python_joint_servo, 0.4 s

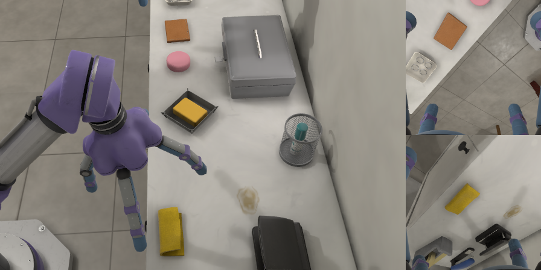R joints 19 5 109 71 -159 86, 578 -296 931, 19 -6 -98, 94 -28 20, 195, tips 0 -109 179, 146 0 157, 0 110 179, -143 0 160. L joints 57 -3 60 68 -160 141, 738 224 1023, 0 0 -100, -36 -93 0, 195, tips 0 110 179, 110 0 179, 0 -110 179, -110 0 179. Camera 536 -744 1650, 20 56 -80, 94 -34 0
right.servo_j([0.332, 0.079, 1.898, 1.234, -2.773, 1.497])
right.gripper.move(0.195)
right.move_thumb(0.000, -0.109, 0.179)
right.move_index(0.146, 0.000, 0.157)
right.move_middle(0.000, 0.110, 0.179)
right.move_ring(-0.143, 0.000, 0.160)
left.servo_j([0.987, -0.057, 1.054, 1.193, -2.788, 2.465])
left.gripper.move(0.195)
left.move_thumb(0.000, 0.110, 0.179)
left.move_index(0.110, 0.000, 0.179)
left.move_middle(0.000, -0.110, 0.179)
left.move_ring(-0.110, 0.000, 0.179)

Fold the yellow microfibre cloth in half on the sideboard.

right.servo_j([0.287, 0.035, 1.966, 1.161, -2.758, 1.465])
right.move_ring(-0.147, 0.000, 0.156)
left.servo_j([0.986, -0.057, 1.056, 1.192, -2.788, 2.465])
